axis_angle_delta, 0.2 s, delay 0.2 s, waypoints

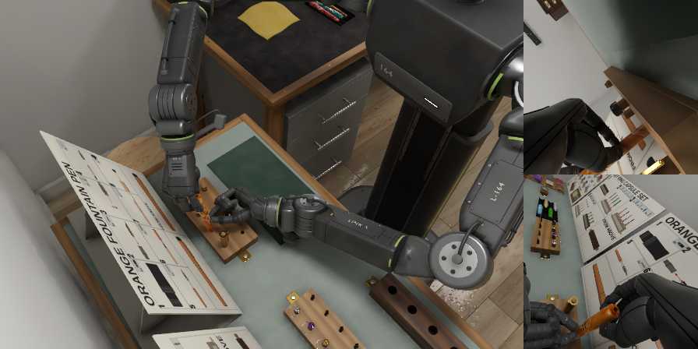R 579 -115 140, -12 8 -99, 69 73 -3, 5, tips 10 32 104, 21 54 106, 5 45 104, -8 35 48, -18 34 43. L 555 -102 69, 96 -25 -14, 26 97 0, 0, tips 13 -34 103, 14 -45 105, 6 -37 57, -8 -35 50, -18 -34 45. Base. Camera 791 344 917, -37 -45 -81, -78 63 0

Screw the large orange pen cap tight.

right position: 0.0 0.1 0.0; rotation: -0.12 0.08 -0.99 33.8; gripper: 0.0; thumb: 0.2 0.5 -0.1; index: -0.2 -0.8 -0.2; middle: 0.0 0.1 0.1; ring: 0.0 0.0 -0.1; little: 0.0 0.0 0.0
left position: 0.5 0.0 0.0; rotation: -0.15 -0.33 0.93 0.2; thumb: 0.0 -0.3 -0.1; index: 0.1 0.6 -0.2; middle: 0.0 0.0 0.0; ring: 0.0 0.0 0.0; little: 0.0 0.0 0.0
base: 0.0 0.0 0.0
